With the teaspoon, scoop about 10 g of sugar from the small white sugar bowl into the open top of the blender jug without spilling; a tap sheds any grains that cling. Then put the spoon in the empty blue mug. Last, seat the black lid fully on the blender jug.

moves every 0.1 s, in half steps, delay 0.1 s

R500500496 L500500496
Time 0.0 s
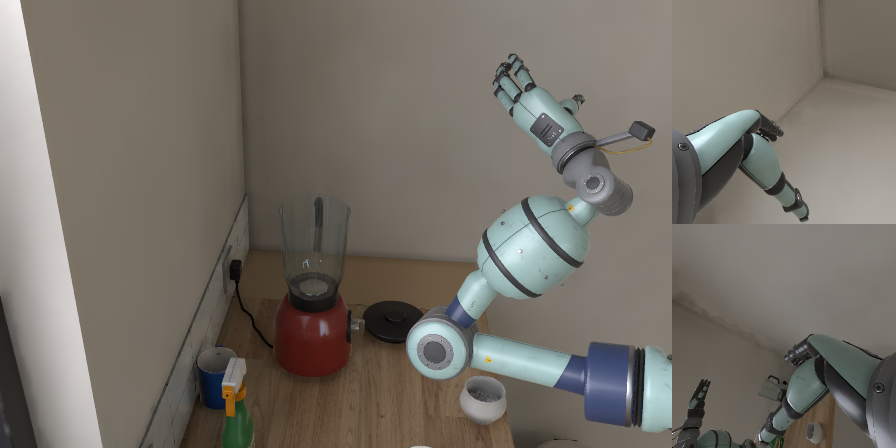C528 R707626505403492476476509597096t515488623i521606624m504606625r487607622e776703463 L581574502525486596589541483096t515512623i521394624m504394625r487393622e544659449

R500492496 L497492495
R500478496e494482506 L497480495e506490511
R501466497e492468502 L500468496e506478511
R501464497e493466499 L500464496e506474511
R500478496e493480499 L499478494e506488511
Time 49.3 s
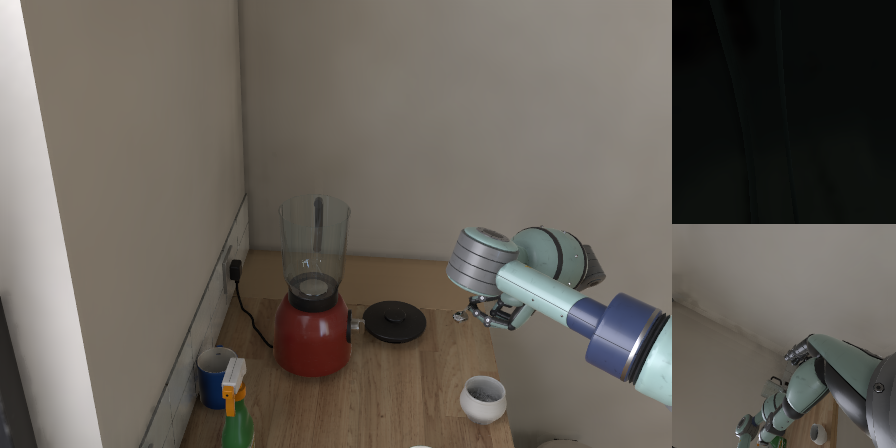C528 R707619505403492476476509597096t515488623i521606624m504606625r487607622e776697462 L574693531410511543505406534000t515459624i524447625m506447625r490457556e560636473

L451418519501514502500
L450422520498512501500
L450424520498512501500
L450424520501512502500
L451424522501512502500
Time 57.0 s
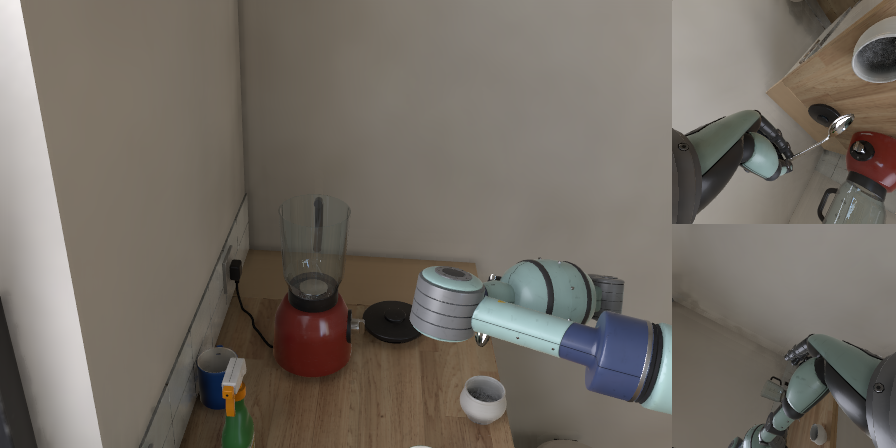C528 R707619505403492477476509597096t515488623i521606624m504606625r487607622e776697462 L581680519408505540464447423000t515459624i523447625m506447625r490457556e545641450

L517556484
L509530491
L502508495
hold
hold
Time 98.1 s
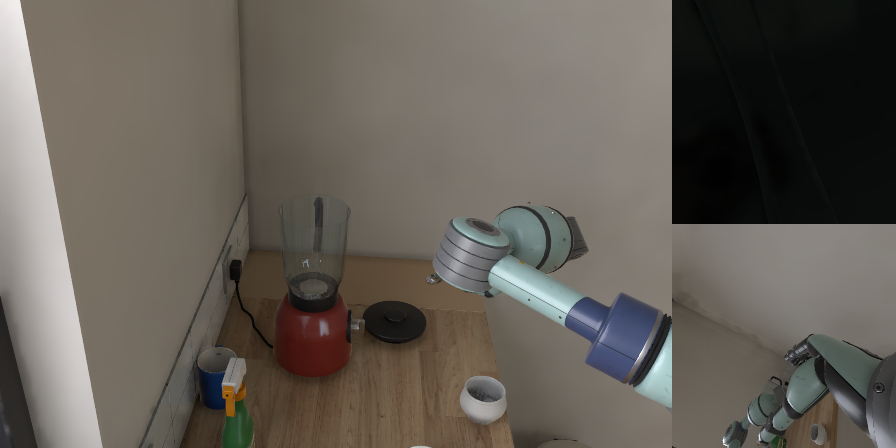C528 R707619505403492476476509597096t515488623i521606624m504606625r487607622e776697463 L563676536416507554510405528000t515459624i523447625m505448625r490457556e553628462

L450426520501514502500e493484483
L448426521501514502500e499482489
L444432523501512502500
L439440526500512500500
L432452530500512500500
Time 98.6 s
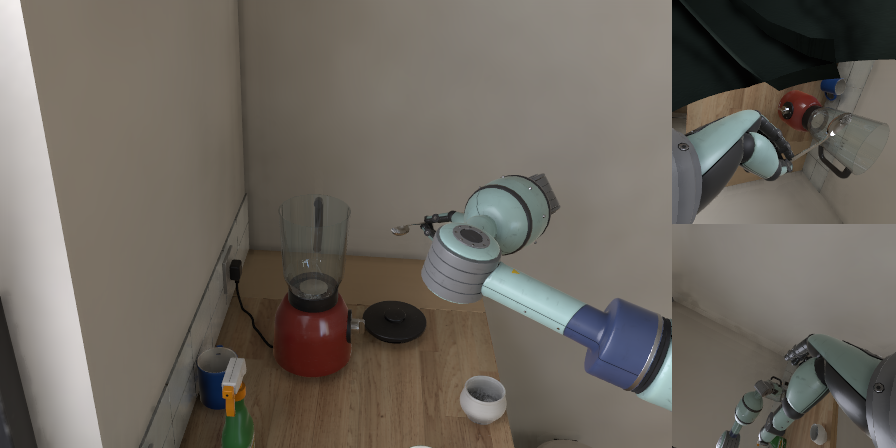C528 R707619505403492476476509597096t515488623i521606624m504606625r487607622e776697463 L550658542423506563514404526000t515459624i523447625m505448625r490457556e547626451

L427466533501510502500t499486494m500508495
L424480532501510502500
L426490531500508500500
L429498529500506500500e515492528
L435504526500506500500e517490532
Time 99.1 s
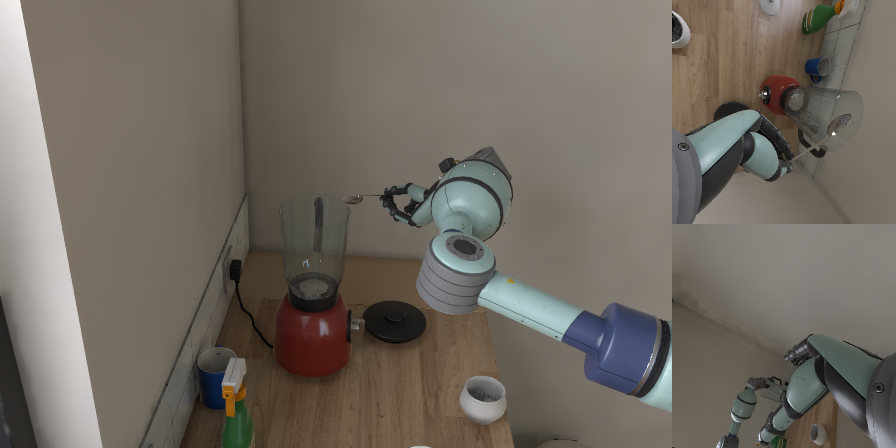C528 R707619505403492476476509597096t515488623i521606624m504606625r487607622e776697463 L528648553430507571516405525000t515459624i523447625m505448624r490457556e545627448

L450504520501506502500e517492532
L465504512
L481500503500502500500
Lt500485494m500507496
hold
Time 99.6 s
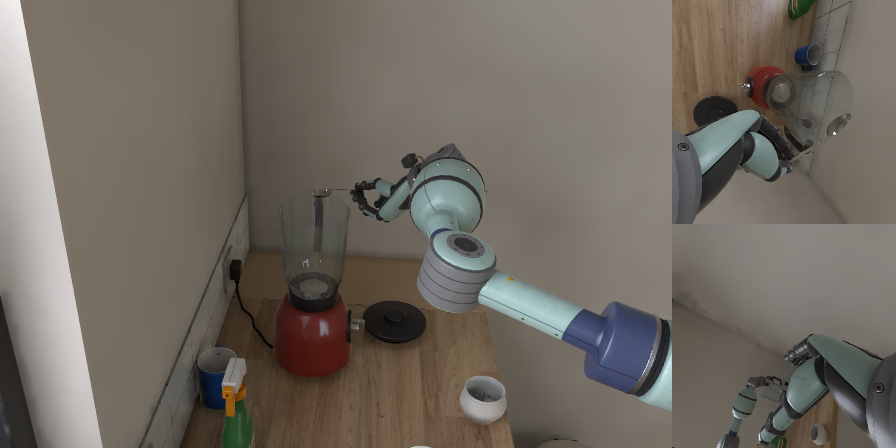C528 R707619505403492476476509597096t515488623i521606624m504606625r487607622e776697463 L516649559433506574517405524000t515459624i523447625m505448624r490457556e546627449

hold
hold
hold
L502500495
hold
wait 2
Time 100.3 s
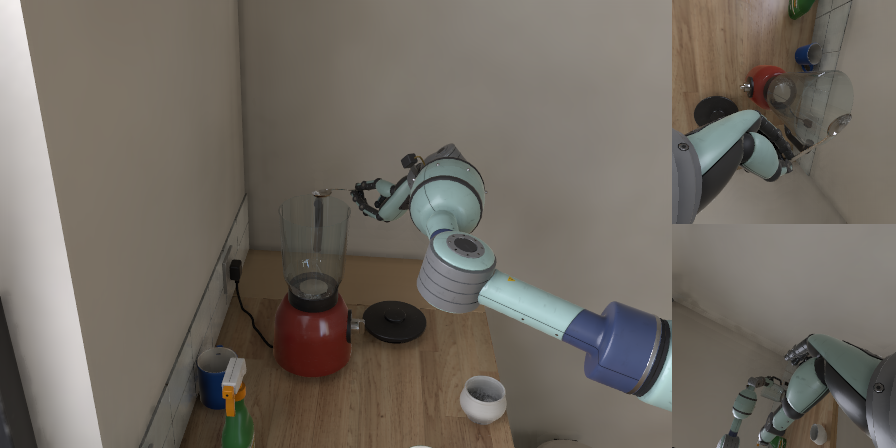C528 R707619505403492476476509597096t515488623i521606624m504606625r487607622e776697463 L516649559433507574517405524000t515459624i523447625m506448624r490457556e546627448

L500494496507500496500
L500488496515500490500
L497482495521498484500m500506497
L496478493526498481500
L496478493530500479500
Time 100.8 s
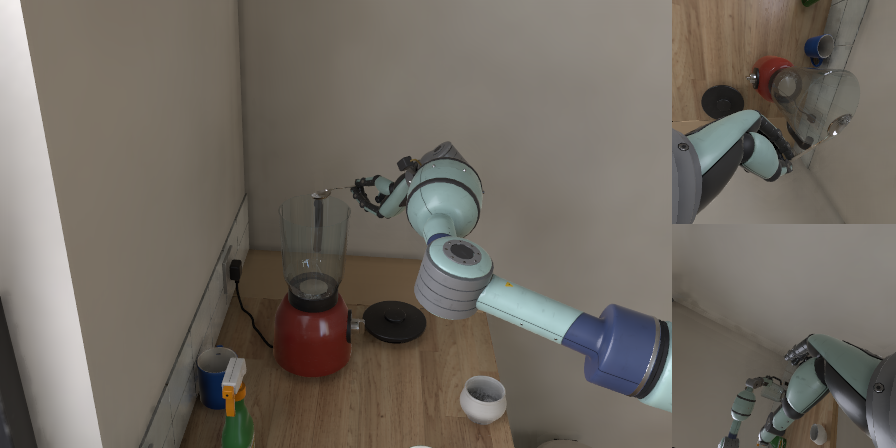C528 R707619505403492476476509597096t515488623i521606624m504606625r487607622e776697463 L516647559433504574511402515000t515459624i523447625m506448624r490457556e544628446

L497476495532500479500
L497476495530498479500
L498476492530498479500
L499476494530498479500
L496478493530498479500
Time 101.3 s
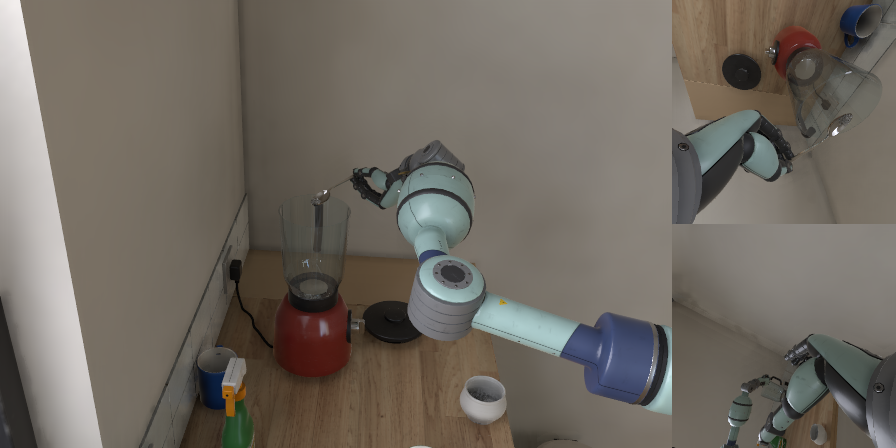C528 R707619505403492476476509597096t515488623i521606624m504606625r487607622e776697463 L515641558431496573491401485000t515459624i523447625m507448624r490457556e541632440

L493480490530498479500
L489484488529498478500
L487488484528498476500
L484490483527496474500
L484490483525494475500
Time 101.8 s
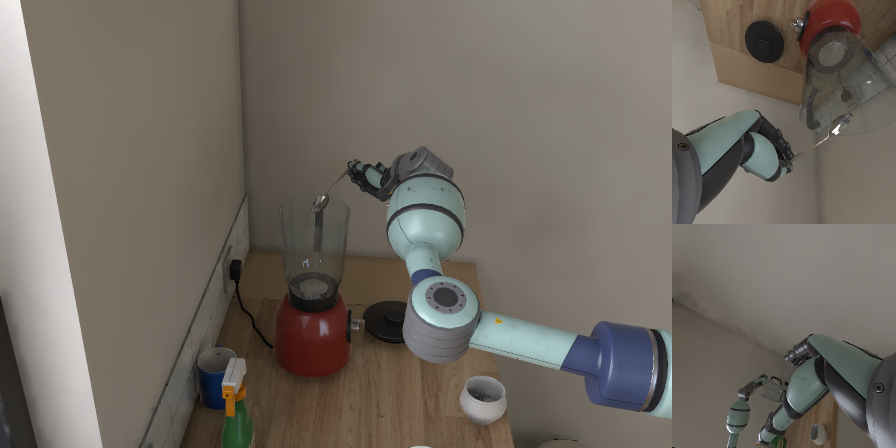C528 R707619505403492476476509597096t515488623i521606624m504606625r487607622e776697463 L512636556427490568470415456000t515459624i523447625m507448624r490457556e539637434

L484490483525496475500
L484488483528496476500
L483490482528496476500t501485494
L483488482527496474500
L483488482525496475500
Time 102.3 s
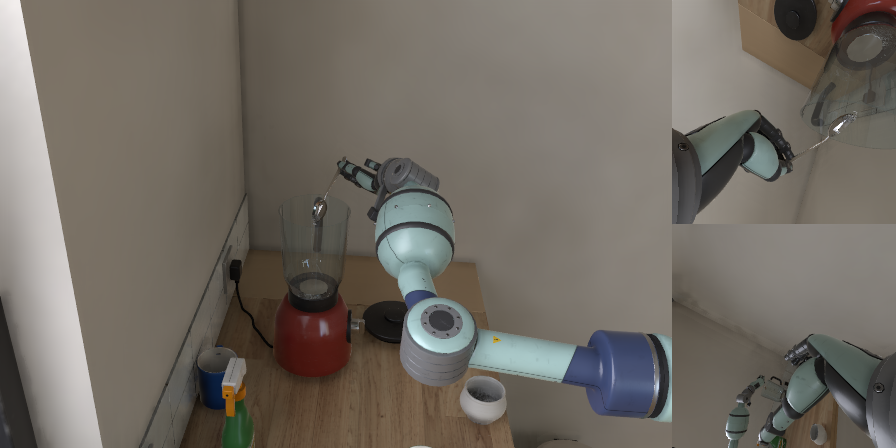C528 R707619505403492476476509597096t515488623i521606624m504606625r487607622e776697463 L507634552422492562455439435000t515459624i523447625m507448624r490457556e538642427

L485490485523496479500
L488492486522496481500
L492492489517496484500
L493492490510498490500
L494484494506500494500
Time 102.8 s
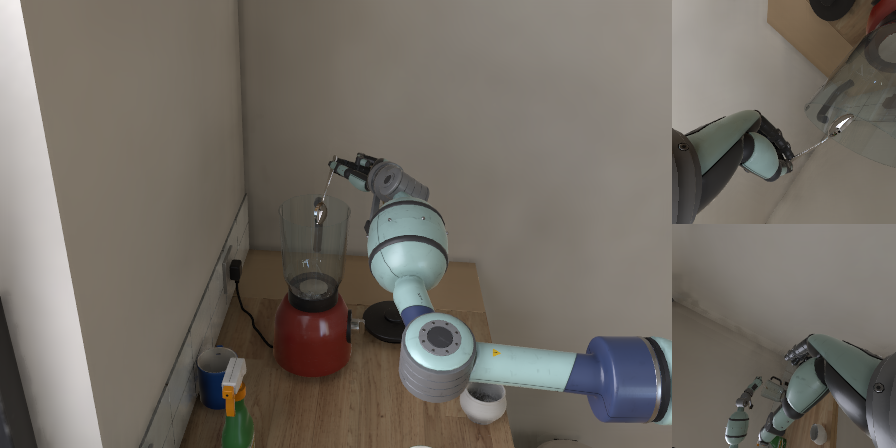C528 R707619505403492476476509597096t515488623i521606624m504606625r487607622e776697463 L504632549418495558448462423000t515459624i523447624m507448624r490457556e537645423

L497480495
L501500497
L501522497
L500516496
L500496496
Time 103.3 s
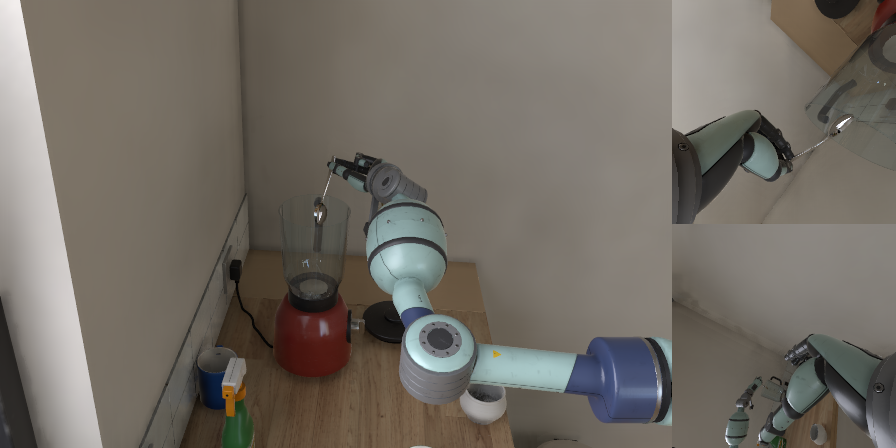C528 R707619505403492476476509597096t515488623i521606624m504606625r487607622e776697463 L504633549418495558448464423000t515459624i523447624m507448624r490457556e537645422

L500490496
hold
L500496496
hold
hold
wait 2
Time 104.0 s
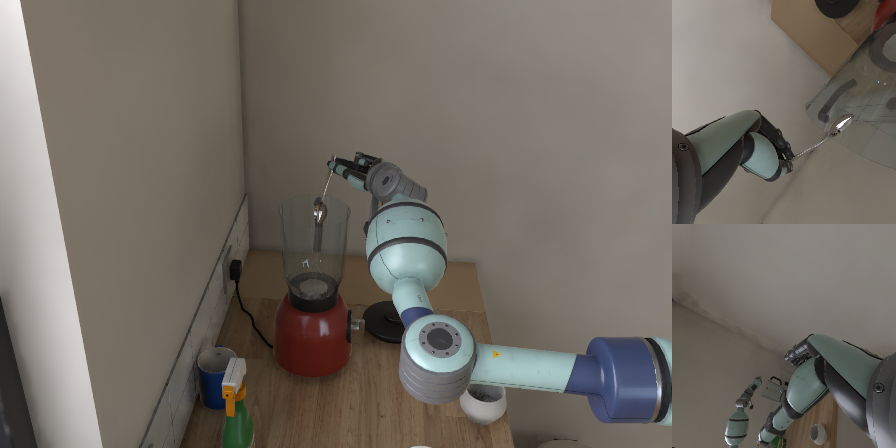C528 R707619505403492476476509597096t515488623i521606624m504606625r487607622e776697463 L504632549418495558448464423000t515459624i523447624m507448624r490457556e537645422

L500496496
hold
hold
hold
L502472499495506503500t502485494i498507497
L502442499488510507500
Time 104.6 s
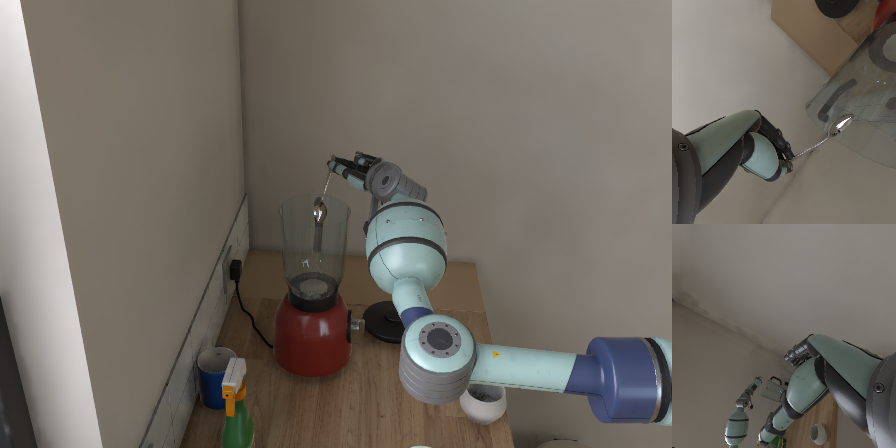C528 R707619505403492476476509597096t515488623i521606624m504606625r487607622e776697463 L504631549419495558448463423000t515459624i523447624m507448624r490457556e537645422

L489424492484508509500
L468422479482502509500
L434450461488486504500
L404486447495470498500
L388506440498464496500
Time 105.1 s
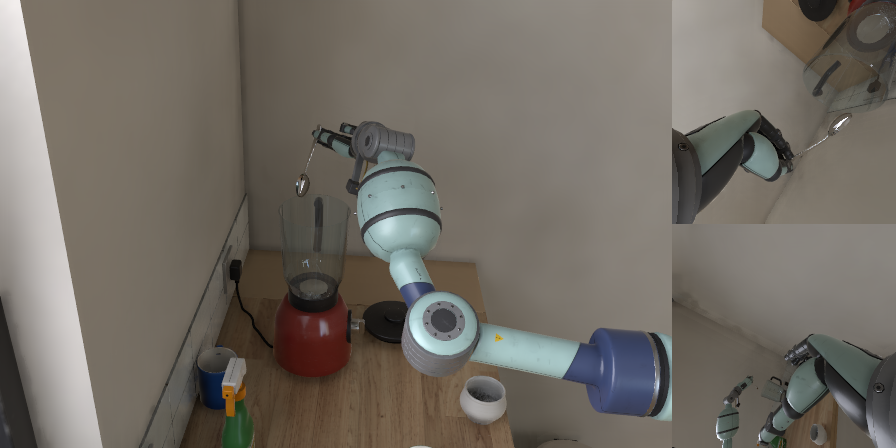C528 R707619505403491476476509597096t515488623i521606624m504606625r487607622e776697463 L496615545419498559449451429000t516459624i523447625m507448624r490457556e538639428

L388516440498462496500
L396534442498460496500
L406552448498462496500
L416574454499466498500
L426588460501470497500
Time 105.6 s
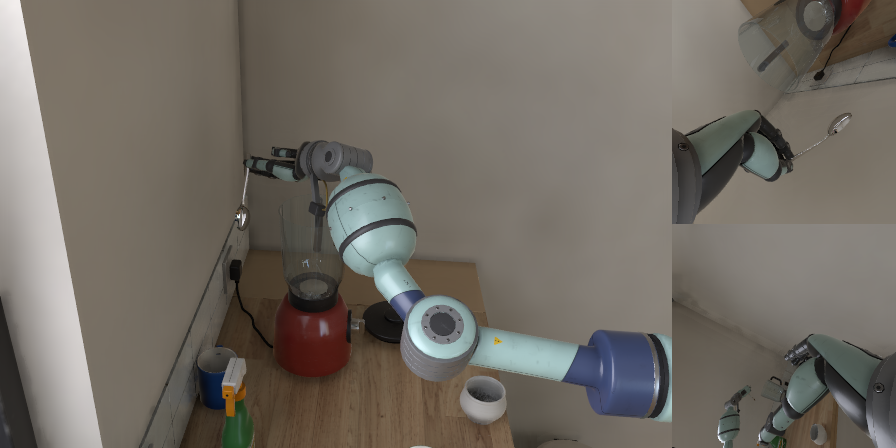C528 R707619505403492476476509597096t515488623i521606624m504606625r487607622e776697463 L464625528403502524478450416000t516459624i523447625m507448624r490457556e538640427

L443596469501476497500
L463600477499484498500
L481600485499490498500
L494596492
L500594496
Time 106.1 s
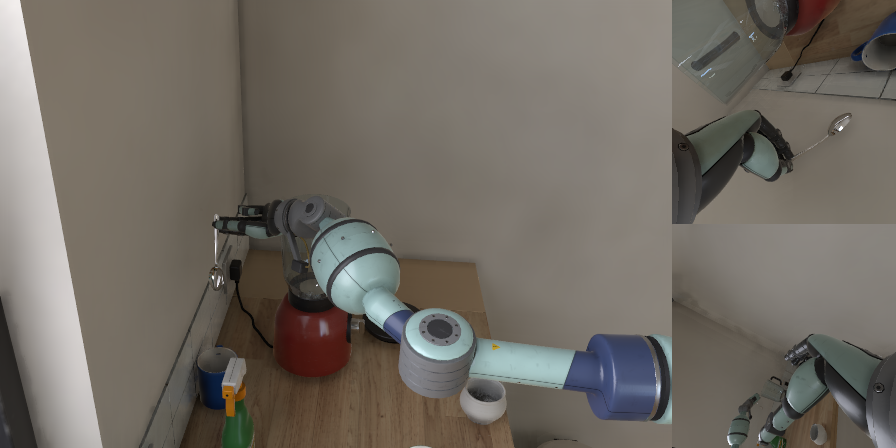C528 R707619505403492476476509597096t515488623i521606624m504606625r487607622e776697463 L452652521400504507492450414000t516459624i523447625m507448624r490457556e537644424

L500594496
L501594497
L503590496
L503576496
L503556496t501485495i499506498m499507497
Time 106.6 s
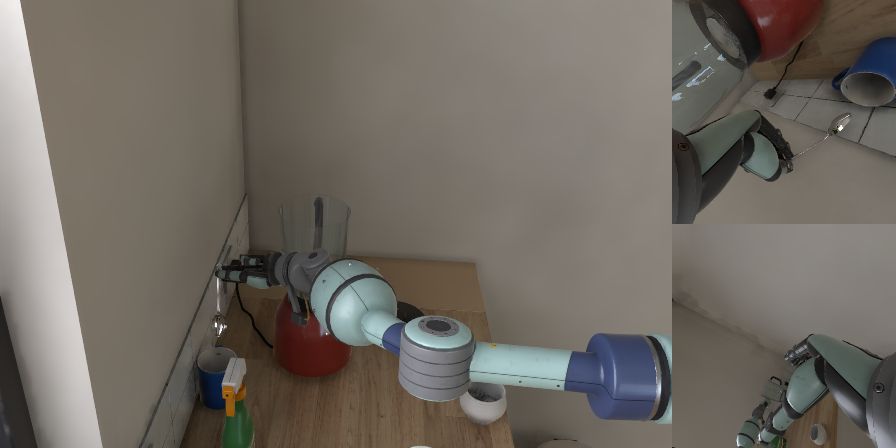C528 R707619505403492476476509597096t515488623i521606624m504606625r487607622e776697463 L452678521400503507492450414000t516459624i523447625m507448624r490457556e537646424

L503530496
hold
hold
hold
hold
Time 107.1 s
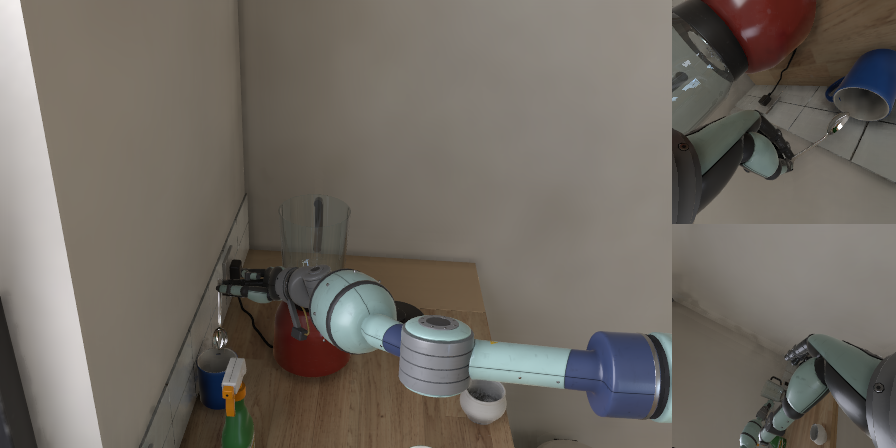C528 R707619505403492476476509597096t515488623i521606624m504606625r487607622e776697463 L452684521400504508492450414000t516458624i523446625m507447625r490457556e537646426

hold
L502498499
hold
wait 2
L499518489503500501500
L498540483504500500500
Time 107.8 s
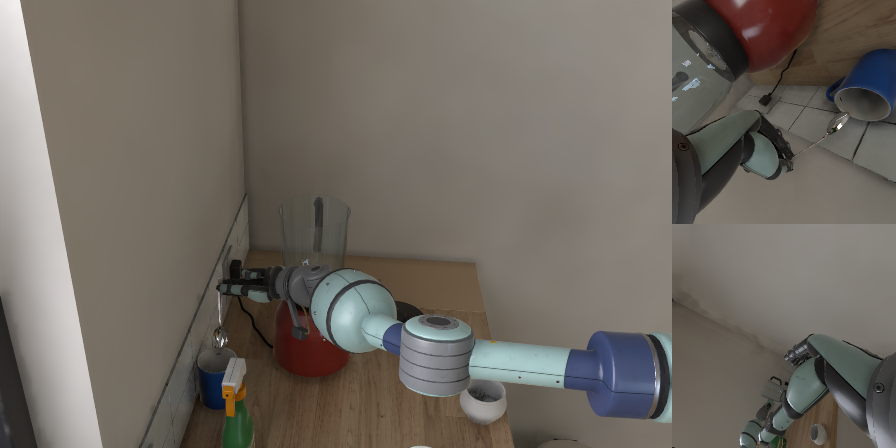C528 R707619505403492476476509597096t515488623i521606624m504606625r487607622e776697463 L452684521400504507492450414000t516458624i523446625m507447625r490457556e537646426

L497552481504500500500
L498554483504500500500
L501552486504500500500
L502548487
L502548487502500499500
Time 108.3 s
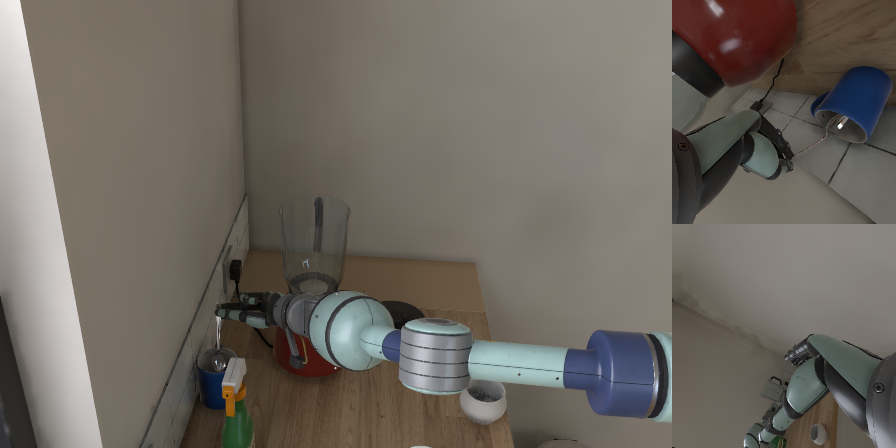C528 R707619505403492476476509597096t515488623i521606624m504606625r487607622e776697463 L452697518400503508492454412000t516458624i523446625m507447625r490457556e538648428

L500548487504500498500t500486494i498508497m499508495
L501544488
L501536488
L501520493
hold
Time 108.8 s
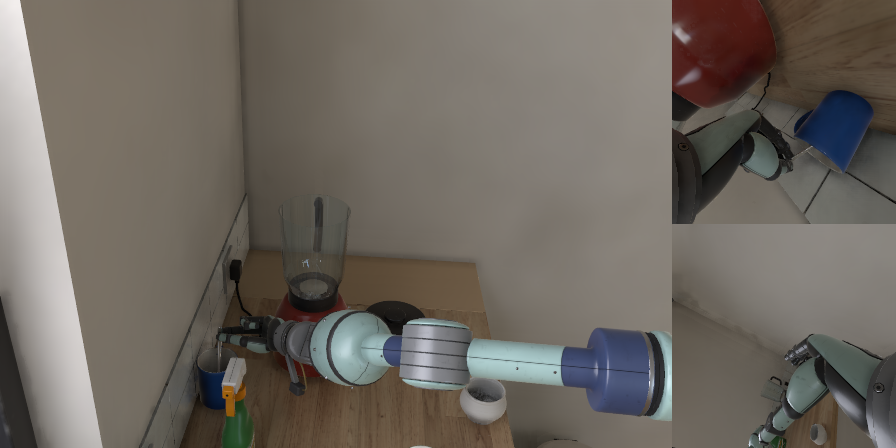C528 R707619505403492476476509597096t515488623i521606624m504606625r487607622e776697463 L452709515400503508491456411000t516459624i523446625m507448624r490457556e539651432

Lt499485494i499507497m499506497
hold
L500500496503500501500t499489496i499505498m499505498
Lt500496499i500502500m500502499
Lt500501500i500499500m500500499
